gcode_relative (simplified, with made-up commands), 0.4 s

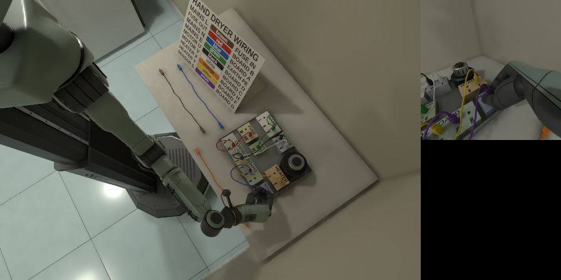R 544 -256 930, 36 59 -72, 90 -44 9, 1, tips 27 42 149, 21 71 151, 8 54 75, -14 52 68. Base. Camera 416 -348 2045, -5 28 -96, 99 -9 -8

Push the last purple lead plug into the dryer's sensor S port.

G91 G1 X0.0 Y0.0 Z0.0 A0.0 B0.0 C0.0 S10.3
M100 (thumb) -5.9 -7.3 0.2
M100 (index) -0.2 4.7 0.0
M100 (middle) 0.1 -2.5 8.5
M100 (ring) 0.0 -3.2 9.2
